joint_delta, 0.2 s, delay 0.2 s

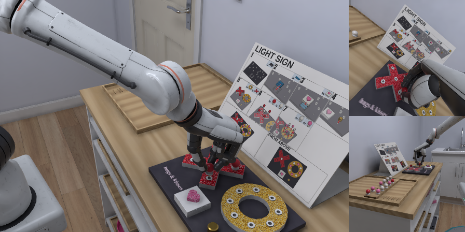R joints 43 1 117 25 40 -68, 508 -291 84, 0 0 -100, 99 -17 0, 11, tips 21 50 176, 34 82 178, 9 84 178, -14 61 79, -31 59 72. Torso joints 386. Base. Camera 51 -742 639, 51 67 -54, 79 -61 0

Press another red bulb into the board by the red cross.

R499504502505494498489t502514496i498492497m500494498r500500499l501500500 B500500500
